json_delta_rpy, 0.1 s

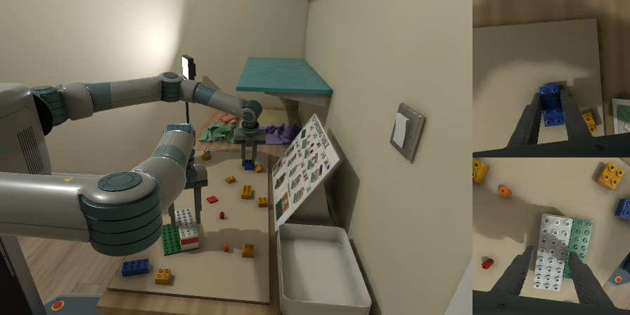R 520 43 846, 0 0 -100, -95 -30 0, 60. L 721 497 806, 0 24 -97, 100 -1 0, 31. Base. Camera 658 -642 1384, 1 90 -44, 100 0 2

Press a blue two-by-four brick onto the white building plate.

{"left": {"grip": 0.16}}
